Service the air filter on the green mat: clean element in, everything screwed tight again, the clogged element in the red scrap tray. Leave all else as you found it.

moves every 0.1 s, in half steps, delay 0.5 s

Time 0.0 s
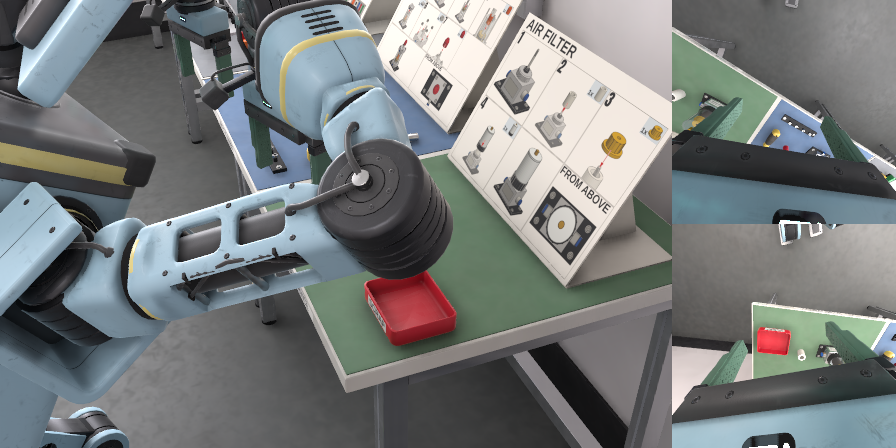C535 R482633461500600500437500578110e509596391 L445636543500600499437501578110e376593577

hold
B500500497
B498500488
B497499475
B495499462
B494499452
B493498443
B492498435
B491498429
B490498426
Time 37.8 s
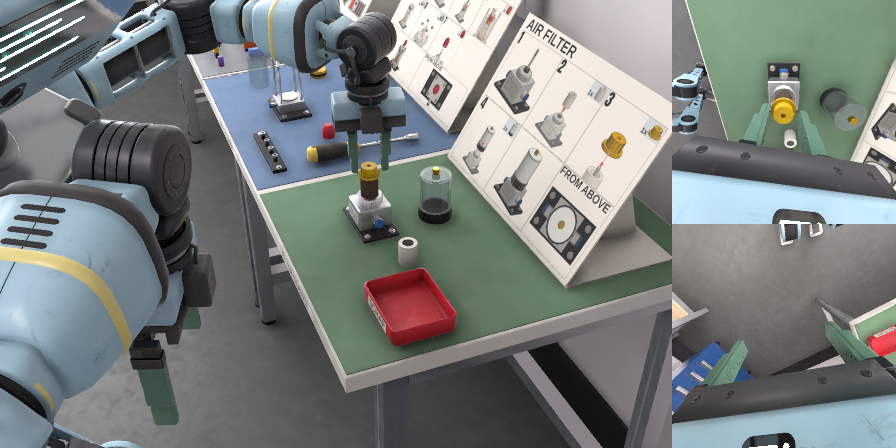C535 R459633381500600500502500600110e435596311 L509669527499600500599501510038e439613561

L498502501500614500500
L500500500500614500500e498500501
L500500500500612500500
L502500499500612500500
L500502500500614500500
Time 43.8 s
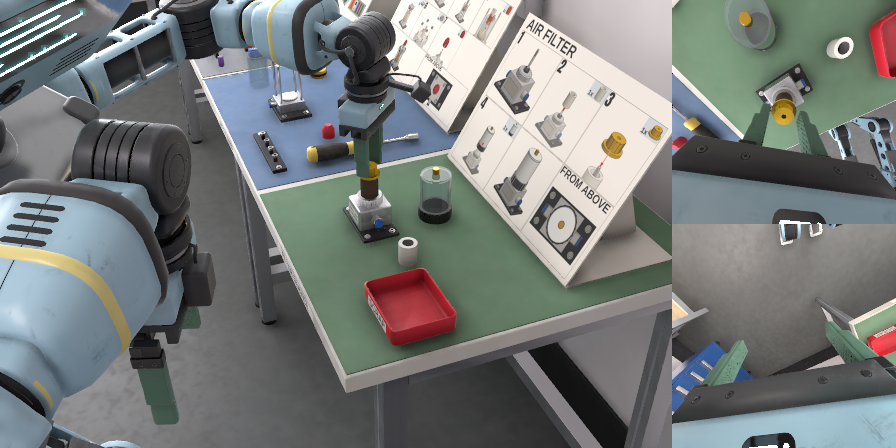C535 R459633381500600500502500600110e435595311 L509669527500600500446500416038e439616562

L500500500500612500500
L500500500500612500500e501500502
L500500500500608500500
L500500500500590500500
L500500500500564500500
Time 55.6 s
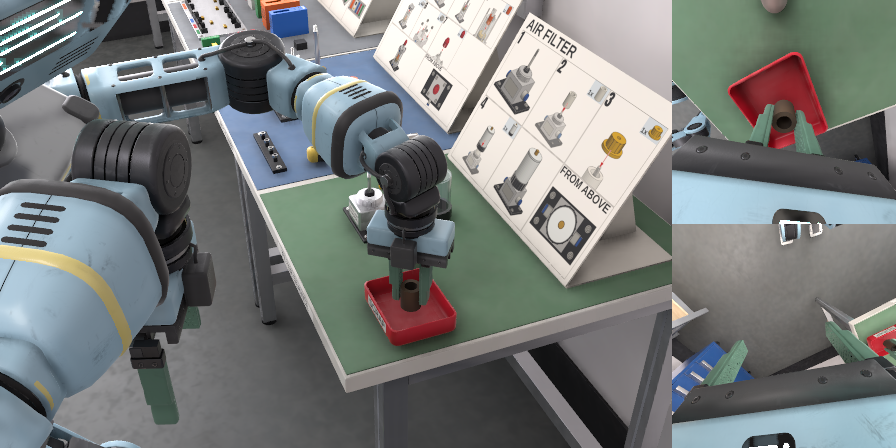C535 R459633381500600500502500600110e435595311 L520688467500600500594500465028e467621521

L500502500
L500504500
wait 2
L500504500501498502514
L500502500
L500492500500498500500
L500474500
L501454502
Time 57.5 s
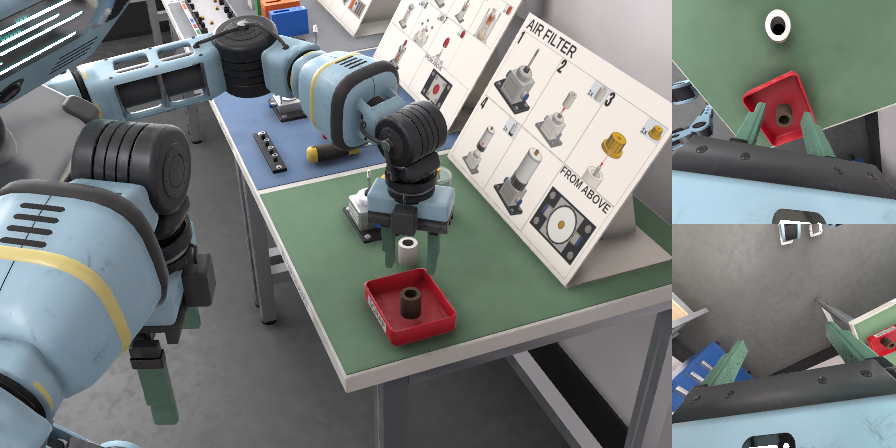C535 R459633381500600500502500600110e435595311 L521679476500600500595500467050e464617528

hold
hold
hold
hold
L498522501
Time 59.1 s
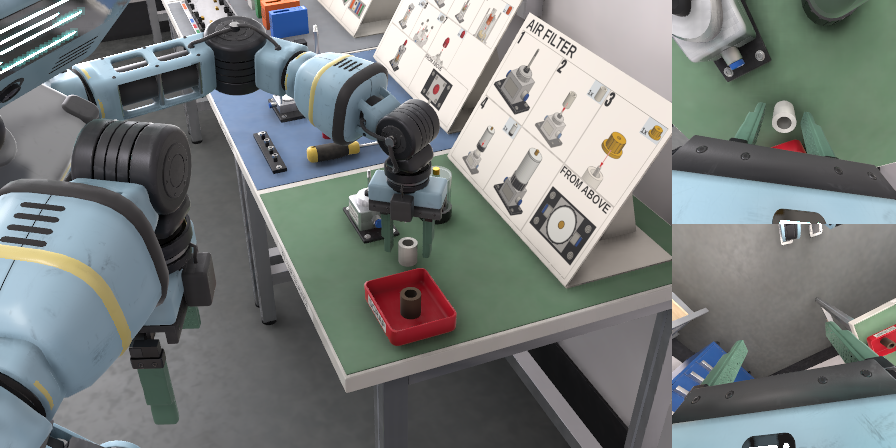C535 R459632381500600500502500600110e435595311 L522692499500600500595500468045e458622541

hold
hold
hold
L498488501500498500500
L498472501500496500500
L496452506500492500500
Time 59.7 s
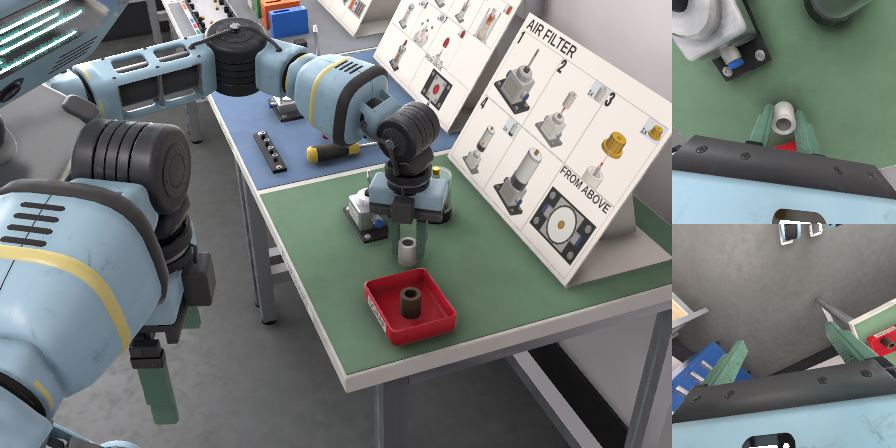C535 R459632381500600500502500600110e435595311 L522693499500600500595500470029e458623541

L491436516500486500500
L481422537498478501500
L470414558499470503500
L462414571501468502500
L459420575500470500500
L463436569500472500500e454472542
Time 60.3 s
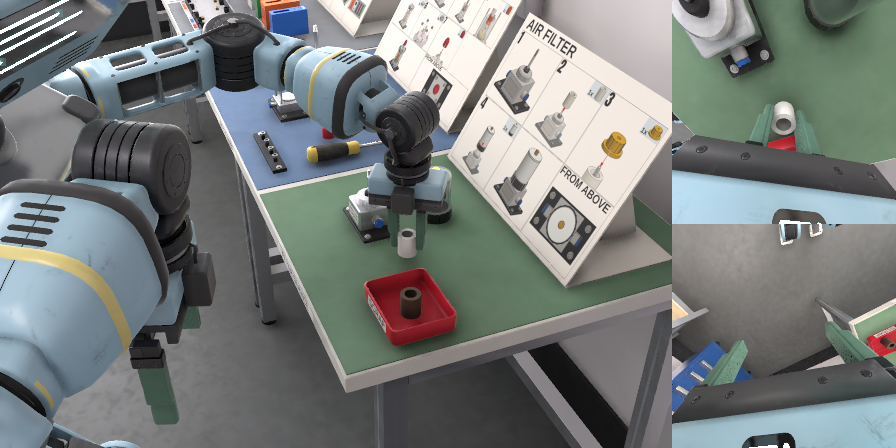C535 R459633381500600500502500600110e435595311 L522689499500600500596500472029e457620542

L471456560501472502500
L478490544501474502500
L486522531500478500500
L492550518500480500500
L498564505500482500500
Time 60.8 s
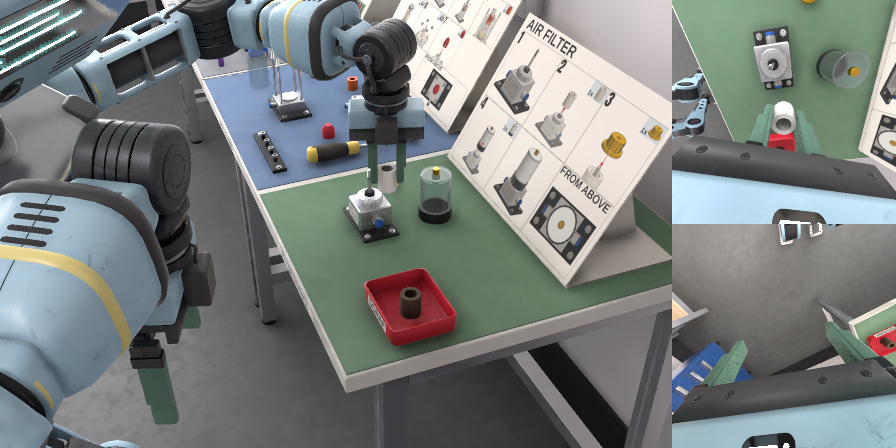C535 R459633381500600500502500600110e435595311 L514664515500600500600500499029e447611554

L500560500500484500500
L500546500500488500500
L500526500
hold
hold
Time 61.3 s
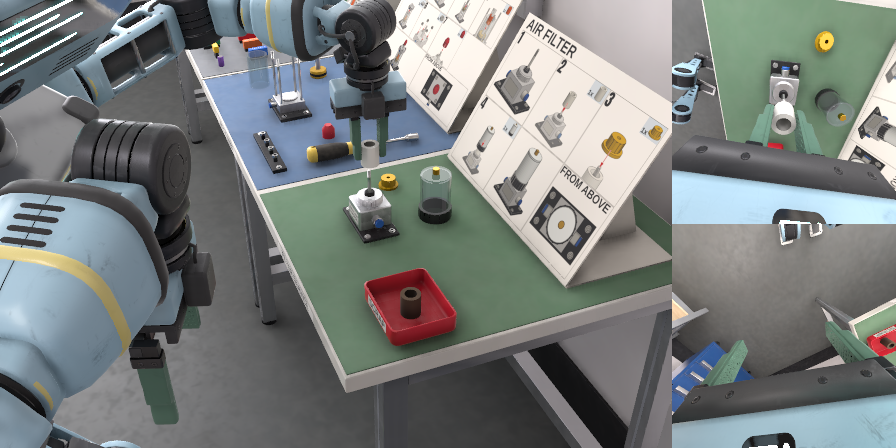C535 R459632381500600500502500600110e435595311 L509664526500600500598500522029e439611561

hold
hold
L500500500
L499502503
L499506503
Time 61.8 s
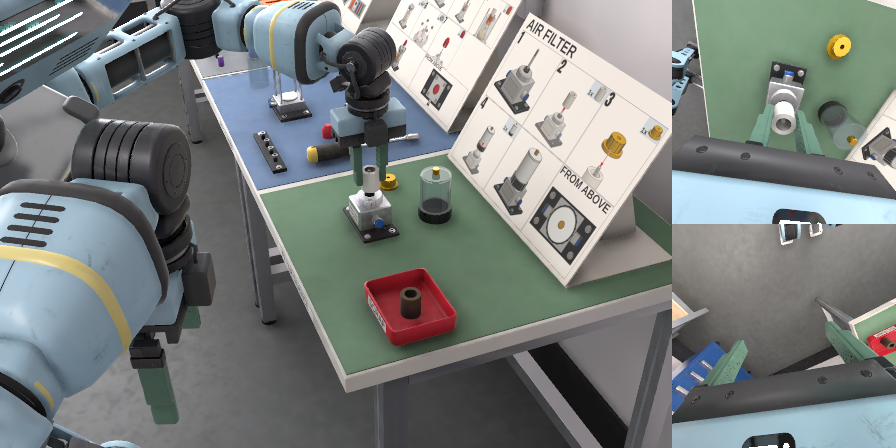C535 R459632381500600500502500600110e435595311 L509675527500600500595500530029e440615561

L498510501
L500510500
L500510500
L500510500
L499512498
L501514497
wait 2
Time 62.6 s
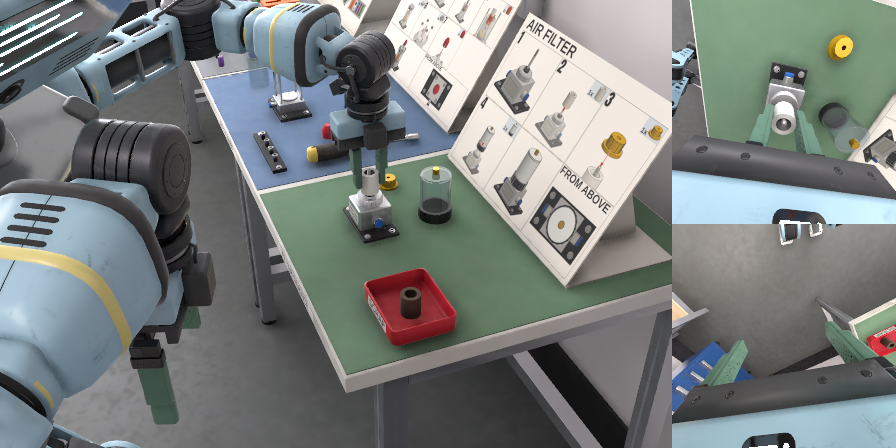C535 R459633381500600500502500600110e435595311 L508676527500600500595500530029e439616562

L500500500500500500500
hold
hold
hold
L501502497500502500521
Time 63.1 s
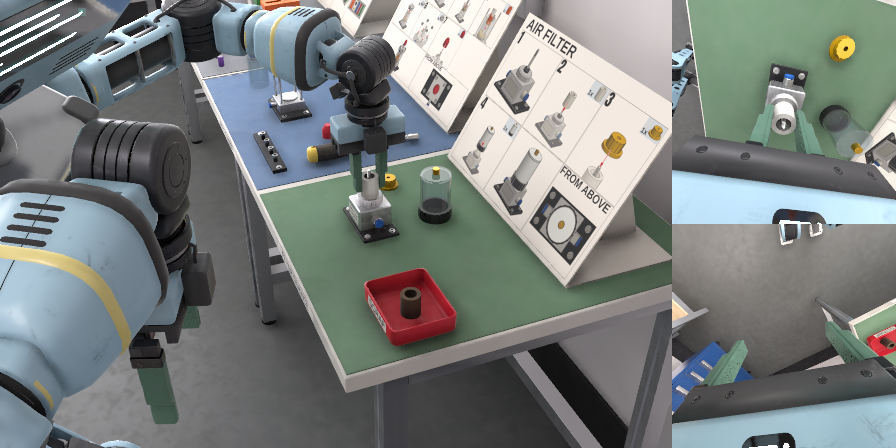C535 R459632381500600500502500600110e435595311 L508678527500600501595500530029e440617562

L501504497498504501500
hold
L500498500499504498500
L500488500
L500478500
L500464500
L500448500501502502500
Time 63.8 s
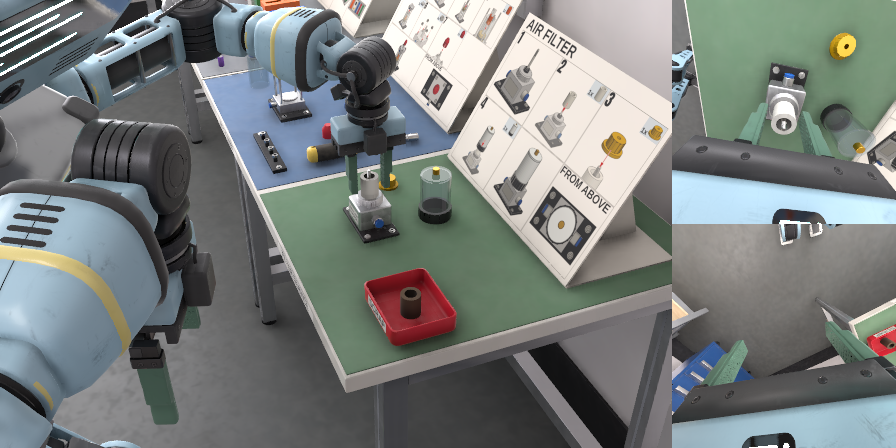C535 R459633381500600500502500600110e435595311 L508678527499600500596501528050e440617561

L501436504
L503434509500504500497
L506452523500504500497
L512478538500504500500
L518510555500504500500
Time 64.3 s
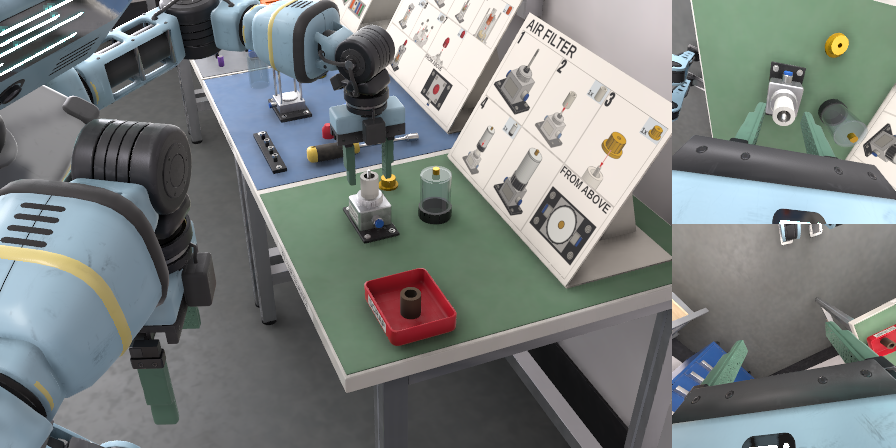C535 R459633381500600500502500600110e435595311 L509672527500600500596500527050e439616562

L522536566500504500500
L524554577500504500500
L525560580500504500500e506520500
L521560569e511518496
L517556551502504499500e511520494
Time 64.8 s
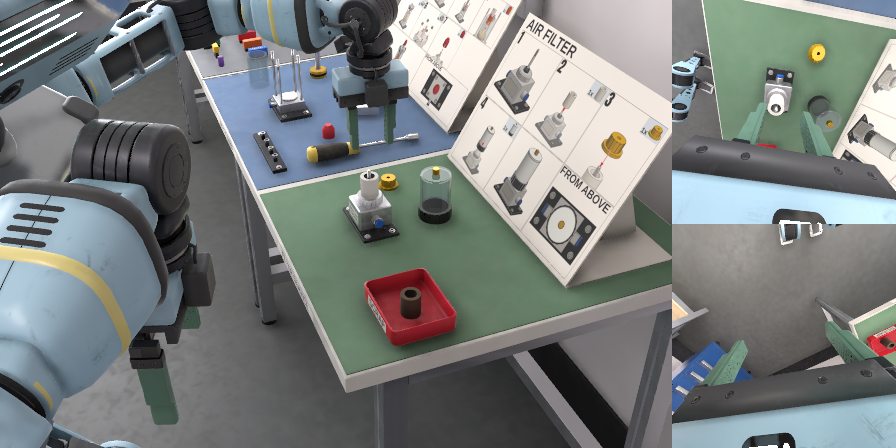C535 R459632381500600500502500600110e435595311 L511660533500600500597500523047e439611561

L511550530e507518495
L507536512
L501522504
hold
hold
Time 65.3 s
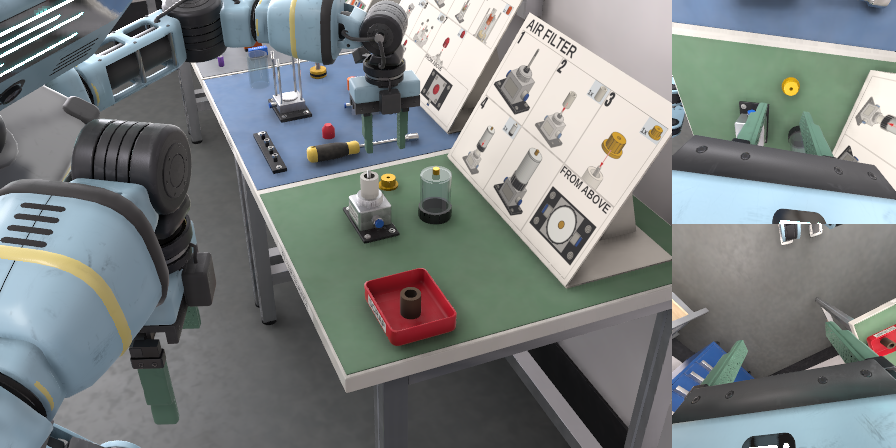C535 R459633381500600500502500600110e435596311 L517675552499600499598501520047e440617561

hold
hold
L498520501
L499540503
L499544503
L501536502
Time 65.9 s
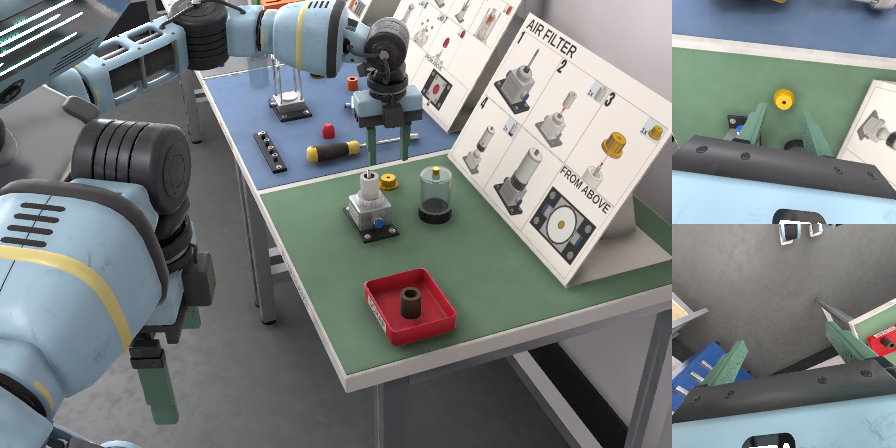C535 R459633381500600500502500600110e435595311 L518682555500600500598500519047e441620561

L500528500
L500520500500500500460
L500508500500498500460
L500502500499496498460
L500500500499498498470
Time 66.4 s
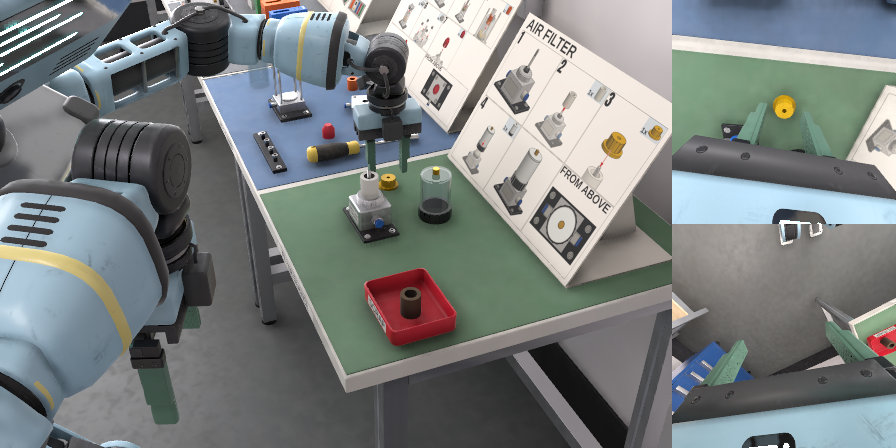C535 R459633382500600500502500600110e435595311 L518690556499600500598501519047e441622561

L500500500500500500500
hold
hold
hold
hold
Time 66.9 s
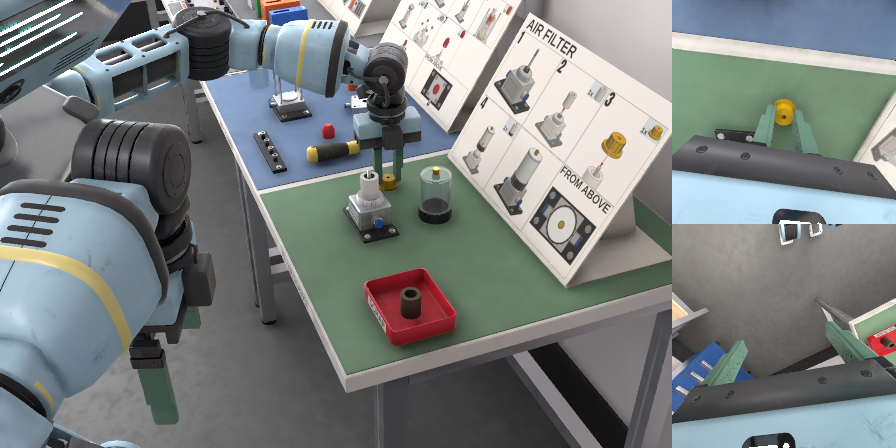C535 R459633381500600500502500600110e435595311 L518693556500600500598500521023e441624560

L500488500
L499474498500498500500
L498454494500496500500
L495438485500494500500
L489422464500490500500
L482414440500486500500
L477412425498486501500
L476418422499486503500e498458494
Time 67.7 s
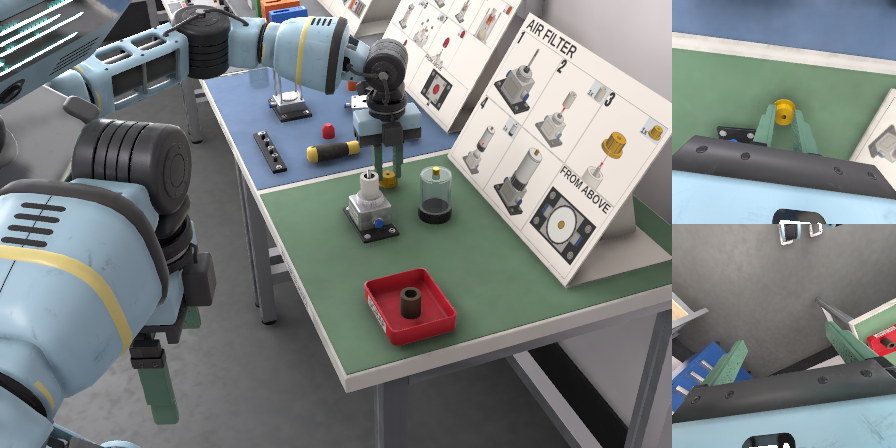C535 R459633381500600500502500600110e435595311 L518690556500600500598500521023e441623561

L477432425499486503500e502466493
L480448433501486502500e504478492
L485482448500488500500e504488494
L491514463498490501500
L496532478498492501500
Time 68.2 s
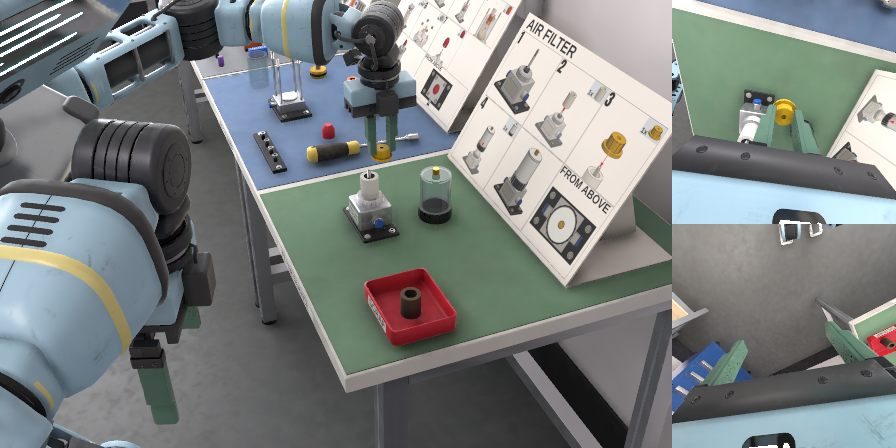C535 R459633381500600500502500600110e435595311 L514669544501600500595499530023e438616563

L497538491
L499524496500498500500
L500508500
hold
hold
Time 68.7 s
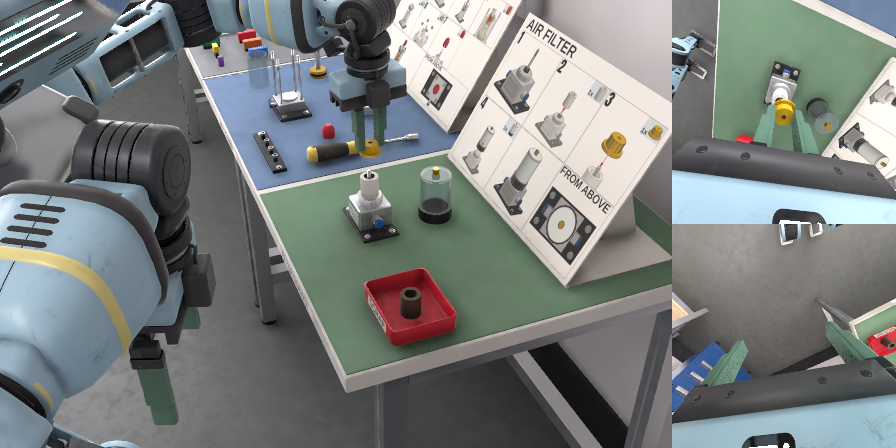C535 R459633381500600500502500600110e435595311 L509660528500600500591500542023e439610561

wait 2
L499502503
L499504503500498500500
L501508502
L500512500
L500512500
L500512500500498500500
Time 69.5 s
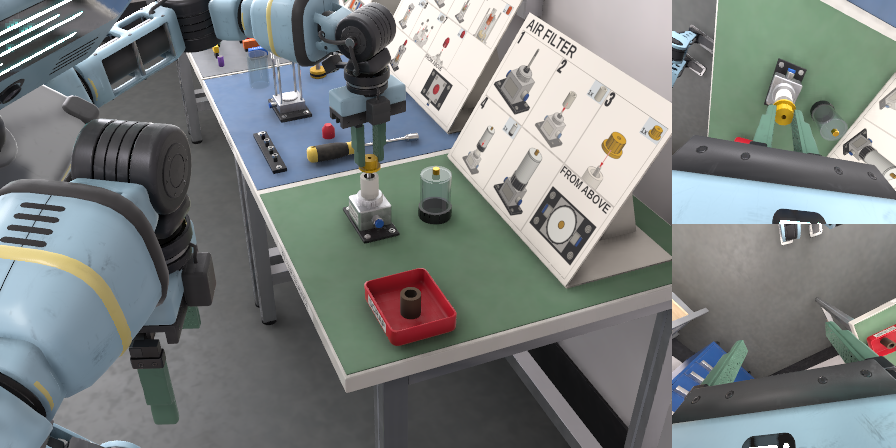C535 R459632381500600500502500600110e435595311 L509665527500600500590500544023e439612561

L500512500
L500508500
L502504499
hold
hold
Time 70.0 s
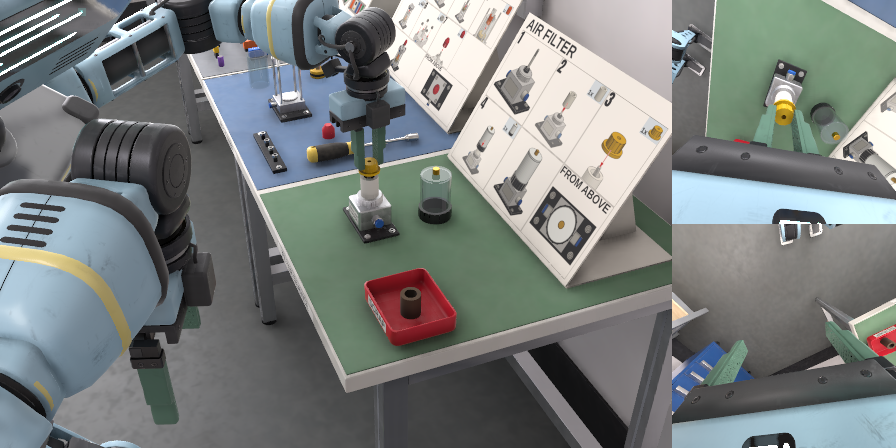C535 R459632381500600500502500600110e435595311 L509667527500600500589500545023e439613561

L502504499500548500500
L502504499500594500500
L502504499500612500500
L502504499500614500500e498502501
L500504500500614500500
L500504500501614502500
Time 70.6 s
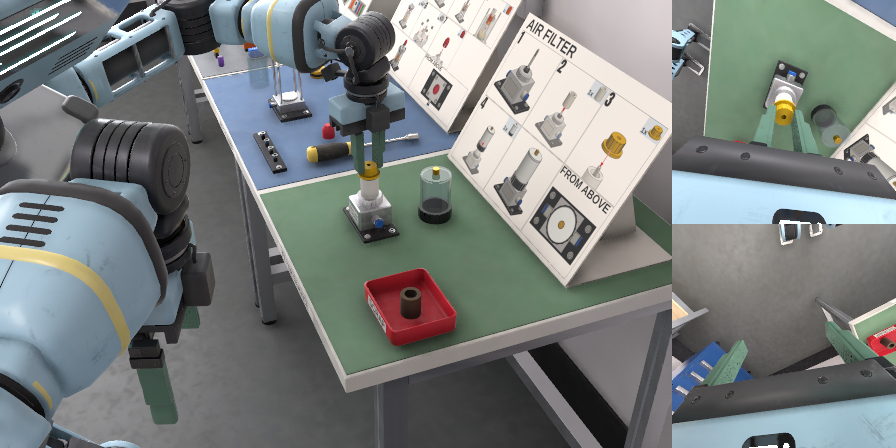C535 R459632381500600500502500600110e435595311 L508669527500600500589500545023e439614561

L500504500501614502500e501498497
L500504500500614500500
L500504500501614502500
L498504501501614502500
L498504501500614500500
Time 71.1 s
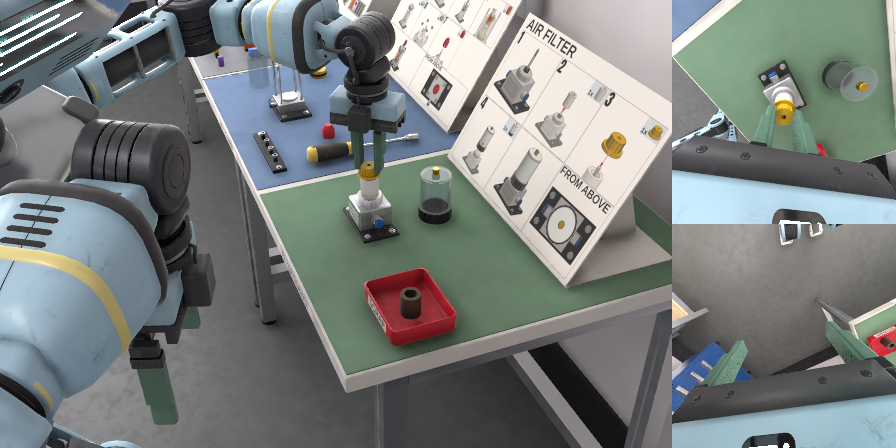C535 R459633381500600500502500600110e435596311 L509669527500600500587500451023e439615562

L499504503501614502500e499500498
L499504503503616501500
L499504503502614499500
L499504503500614500500
L499502504503614501500e499500503
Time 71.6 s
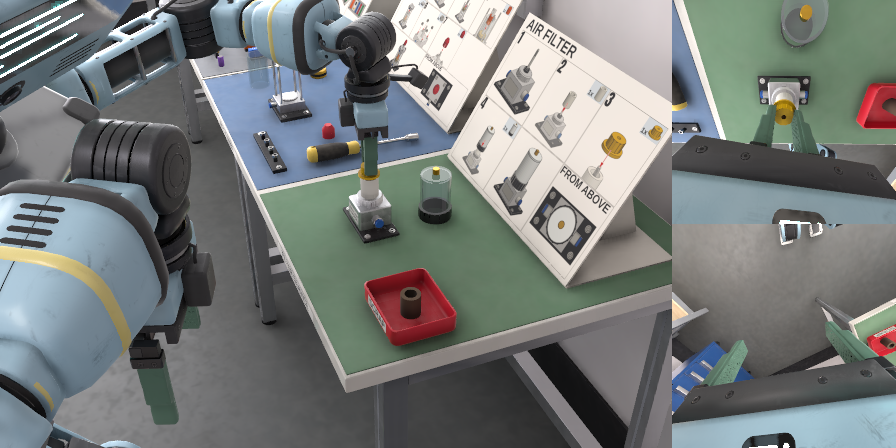C535 R459632381500600500502500600110e435596311 L509669527500600500500500400023e439615562

L499502504503614501500
L501502504500614500500
L501502504500614500500
L501502504502614499500e501496502
L501502504502612499500
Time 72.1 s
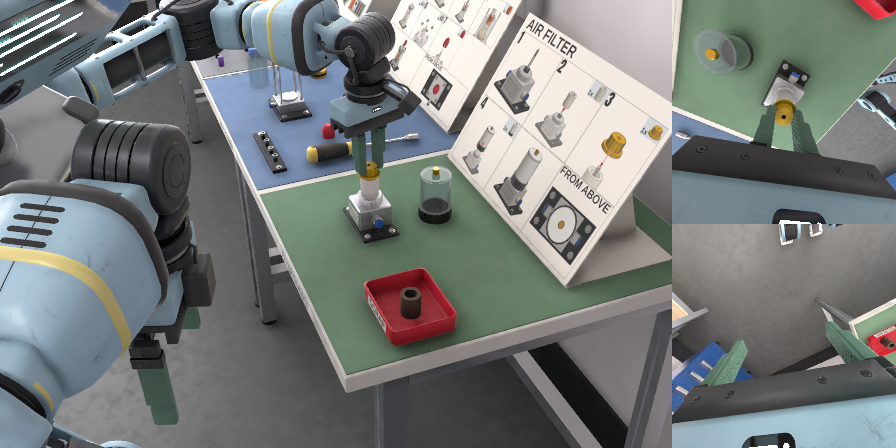C535 R459633381500600500502500600110e435596311 L509669526500600499412500453023e439616562

L501500504502612499500
L503500503502612499500
L503500503502598499500
L503500503502578499515e500496500
L503500503502544499500
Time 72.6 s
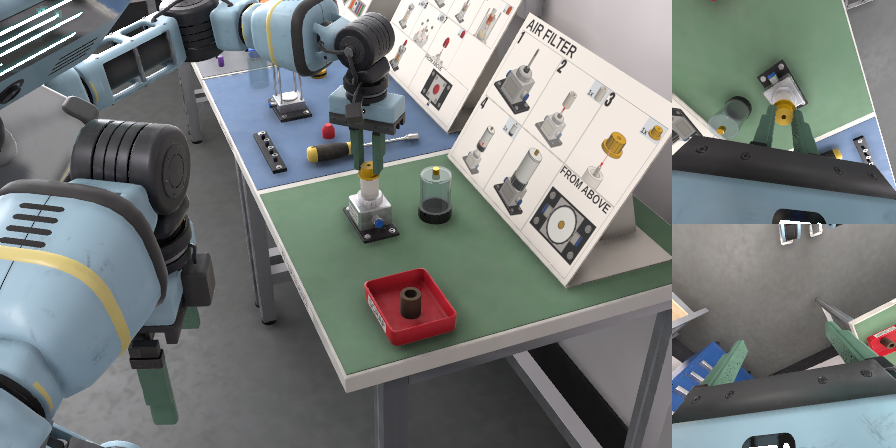C535 R459633381500600500502500600110e435596311 L508669526500600499416501555023e439617562

L503500501500508500500
L500500500500458500500
L500498500500412500500
L500500500500392500500
L500500500500388500500e502496499
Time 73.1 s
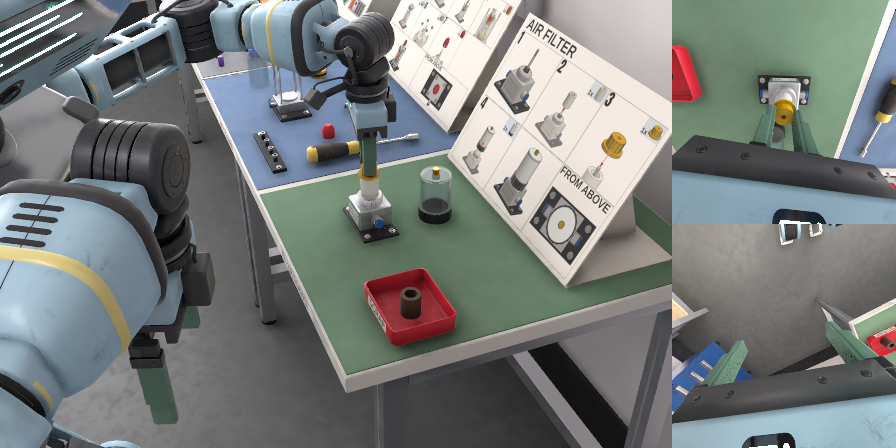C535 R459632381500600500502500600110e435596311 L508669527500600499488501599023e439617562

L500500500500386500500
L500500500500386500500
L500500500500388500500e501494502
L500500500500388500500
L500500500499388498500
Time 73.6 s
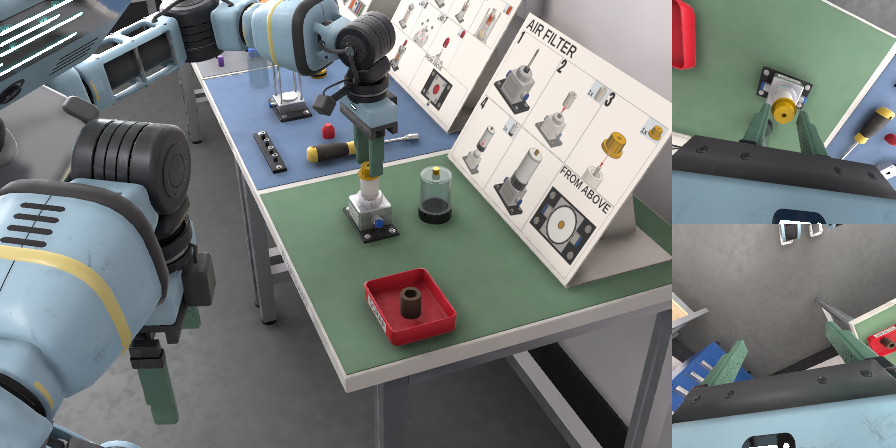C535 R459633381500600500502500600110e435596311 L509669527500600500448500586038e439617562

L498502501500386500500
L500500500500386500500e500494500
L500498500500388500500
L500498500500388500500
L500502500500388500500
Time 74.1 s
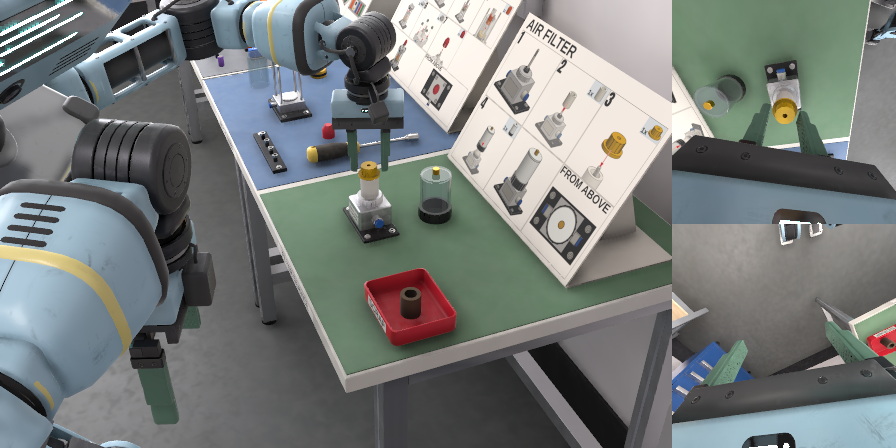C535 R459632381500600500502500600110e435595311 L509669527500600500400500496038e439616562

Re498500501 L500500500501388497500e500494500
L500500500502386499500
L500500500500386500500
L500500500499388498500
L500500500499388498500e498494501
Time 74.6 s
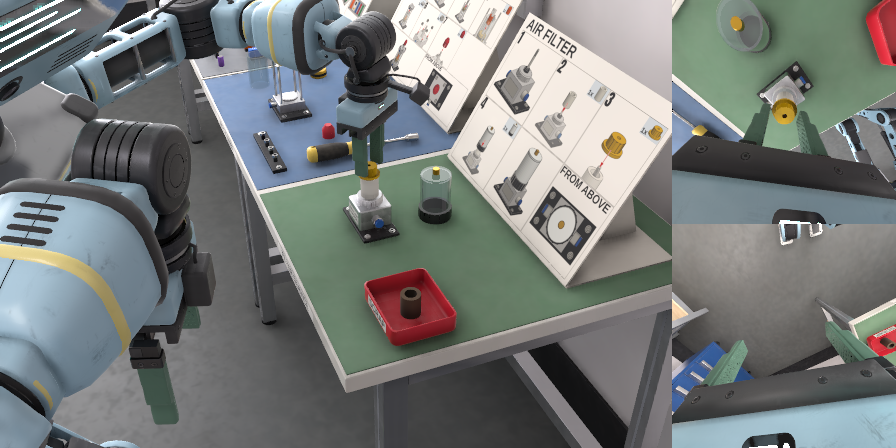C535 R459633381500600500502500600110e435595311 L509669527500600500455500411038e439616562

L500500500500386500500
L500500500500390500500
L500502500500410500500
L500500500500434500462e497494499
L500500500500464500500
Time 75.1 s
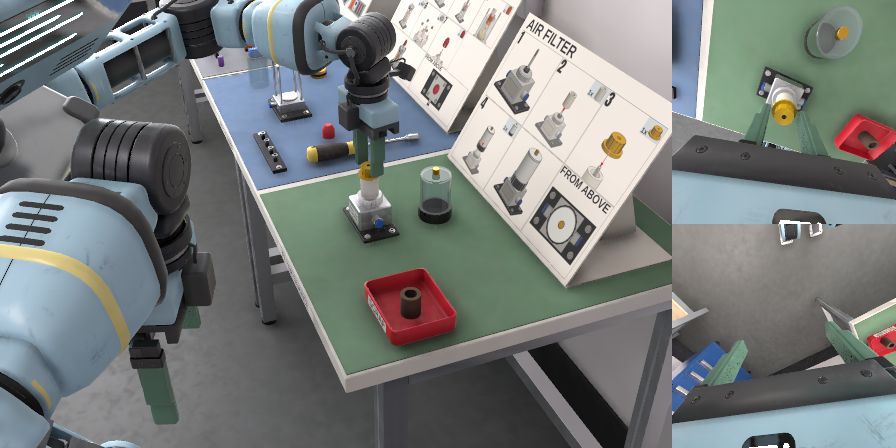C535 R459632381501600500502500600110e435595311 L509669527500600500548500412038e439615562

L500498500500496500500
L502498499500544500500
L502498499500588500500
L500498500500610500500
L500498500500614500500e500500500
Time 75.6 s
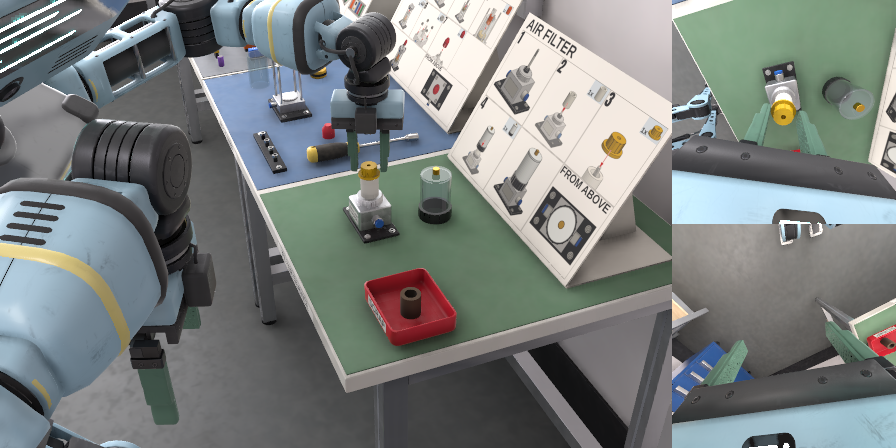C535 R459633381500600500502500600110e435595311 L509669527500600500599500488037e439614561

L500498500500612500500
L500498500500612500500
L500498500501612502500e498502501
L498498501501614502500
L498498501501614502500
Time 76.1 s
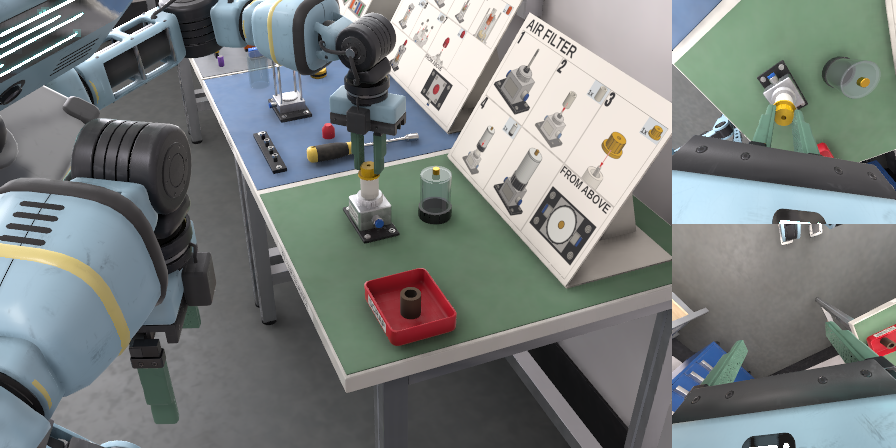C535 R459632382500600500502500600110e435595311 L509669527500600500584500446024e439615562

L499498503500612500500e499500503
L499498503500612500500
L499498503500612500500
L499498503503612501500e500500500
L499498504503614501500
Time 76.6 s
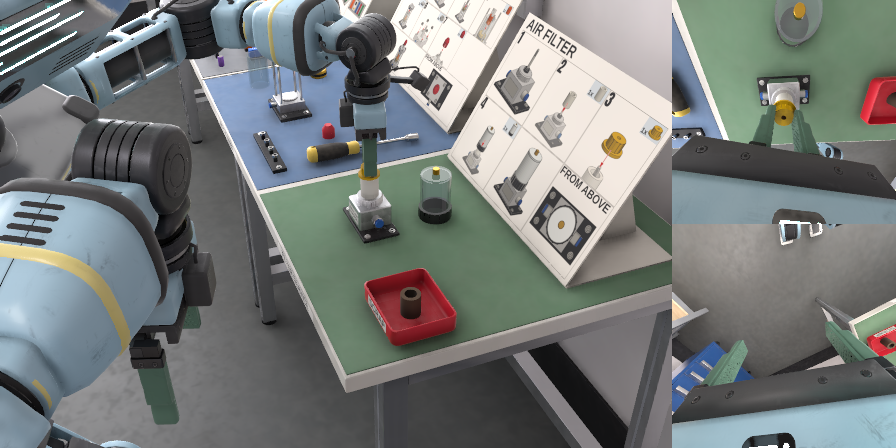C535 R459633381500600500502500600110e435595311 L509669527500600500493500400024e439616562

L499498504500614500500
L501498504500612500500e501498502
L501498502500612500500
L501498502502612499500
L501498504502612499500
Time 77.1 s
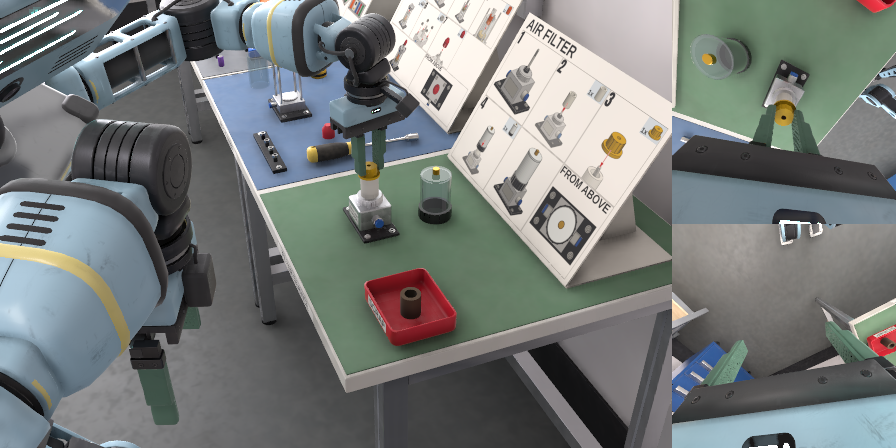C535 R459633381500600500502500600110e435595310 L509669526500600500409500458024e439616562

L501498502502614499500e502498499
L501498502502610499500
L503498501502590499500
L503498501503566501500
L503498501502538499500
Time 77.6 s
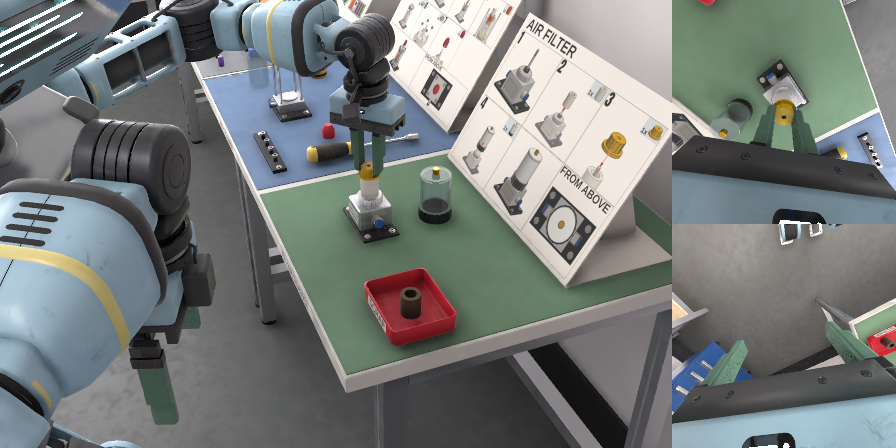C535 R459632381500600500502500600110e435595311 L508669527500600499419501559023e439617562

hold
hold
L503498501500498500515
L503498501500488500500
L501498502502448499500
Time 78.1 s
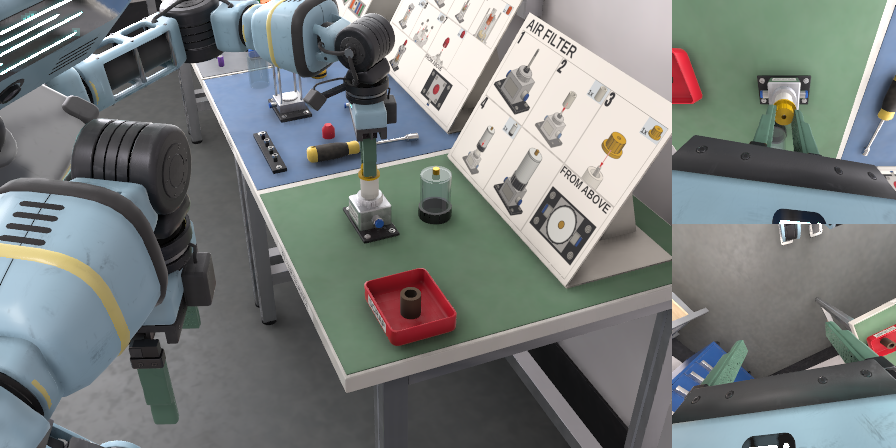C535 R459632382500600500502500600110e435595311 L508669527500600499496501600023e439618562

L500500500502408499500e500494500
L500502500499390498500
L500500500499388498500
L498500501500388500500e501492502
L500500500500388500500
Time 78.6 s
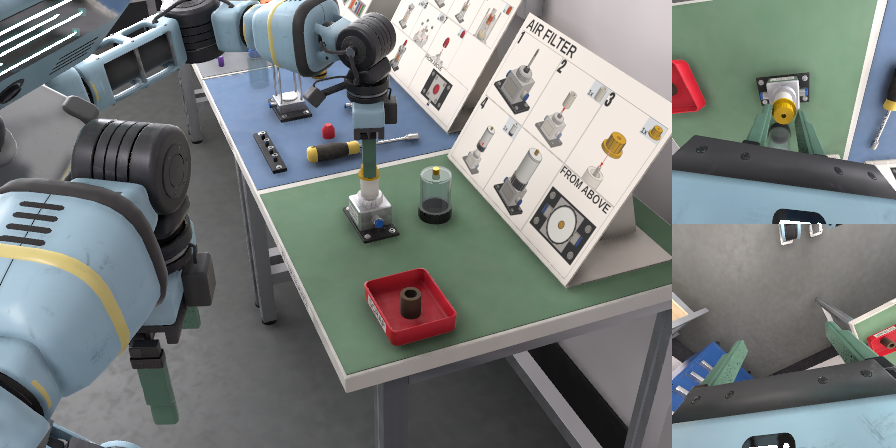C535 R459633381500600500502500600110e435595311 L509669527500600499498501600038e439618562

L500500500500386500500
L500502500500386500500
L500500500499388498500
Re500500500 L500500500499388498500e498494501
L500500500500386500500
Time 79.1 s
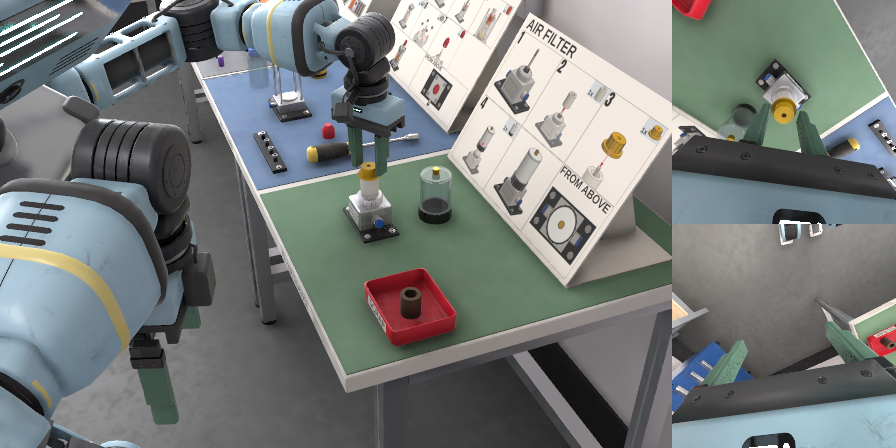C535 R459633381500600500502500600110e435595311 L509669527500600500423500563038e439616562

L500498500500386500500
L500500500499388498500
L500500500499388498500e499496503
L500500500500388500500
L500500500500388500500
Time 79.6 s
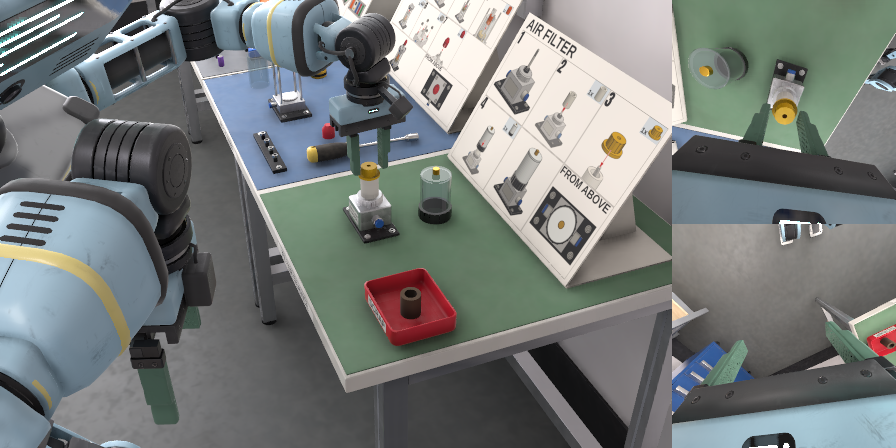C535 R459633382500600500502500600110e435595311 L509669527500600500412500453038e439616562

Re498500501 L500502500500386500500e500494500
Re503506501 L500500500500386500500
L500498500500388500500
L500500500500388500500
L500502500500392500500
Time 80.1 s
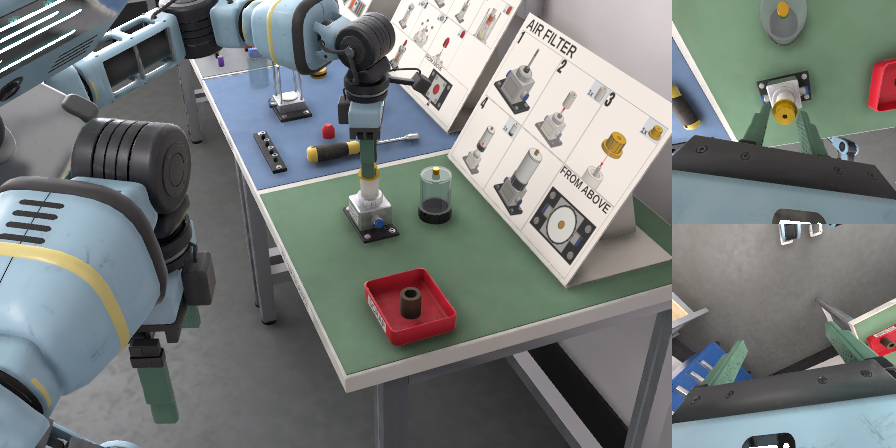C535 R459632382500600500501500600110e435595311 L509669527500600500488500401038e439615562

L500500500500412500500
L500498500500436500462
Re500500500 L500500500500468500500e498492501
L500500500500500500500
L502500499500548500500
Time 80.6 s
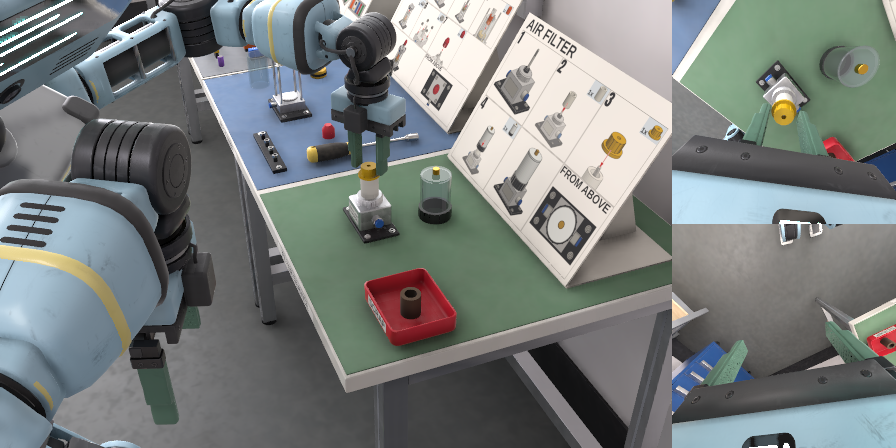C535 R459632381500600500502500600110e435595311 L509669527500600500581500442038e439615561

L502500499500592500500
L500500500500610500500
L500500500500614500500
L500500500500614500500e496500501
L500500500500612500500
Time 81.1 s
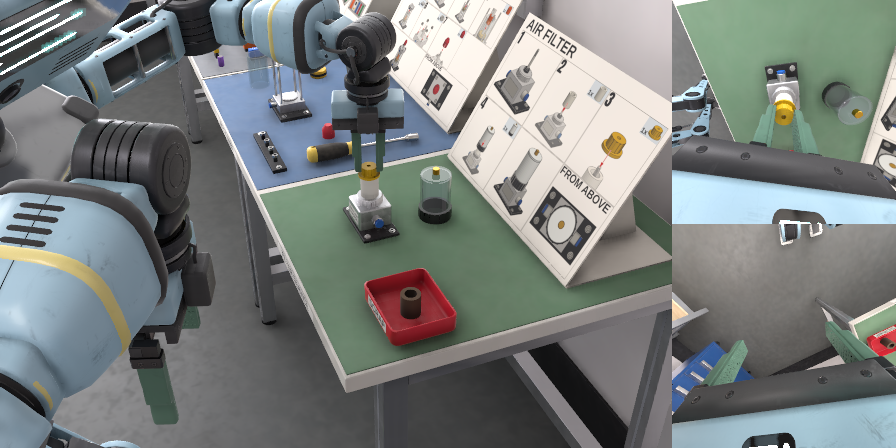C535 R459632381500600500502500600110e435595311 L509669527499600500600501495023e439614561

L500500500500612500500
L498500501500612500500
L498500501500614500500e501500502
L499502503500614500500
L499502503501612502500
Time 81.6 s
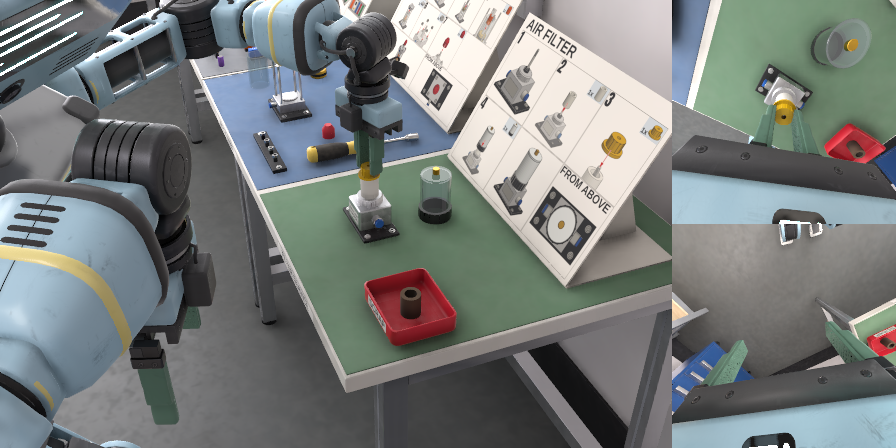C535 R459632381500600500502500600110e435595311 L509669527500600500552500415023e439615561

L499502503501612502500e500498500
L499502503500612500500
L499502504502612499500
L499502504503614501500
L501502504503614501500
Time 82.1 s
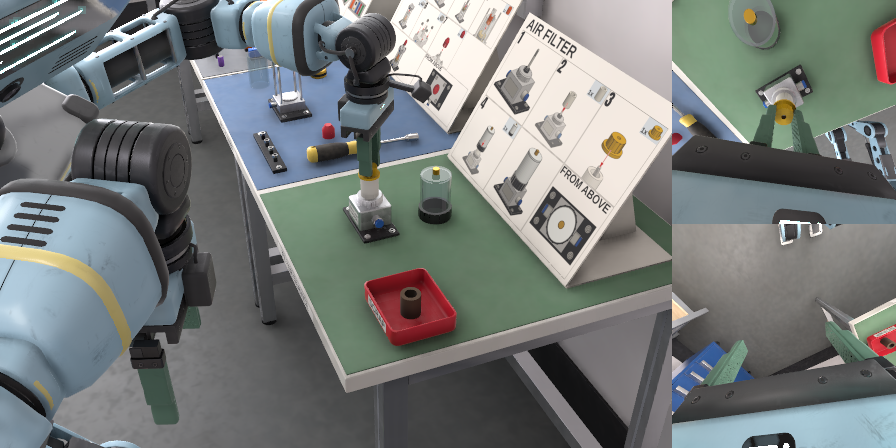C535 R459632381500600500502500600110e435595311 L509669527500600500460500408023e439616562

Re498500501 L501502504502612499500e500498500
L501502504502612499500
L501502504502612499500
L503502503502612499500
L503502503502608499500e502498499
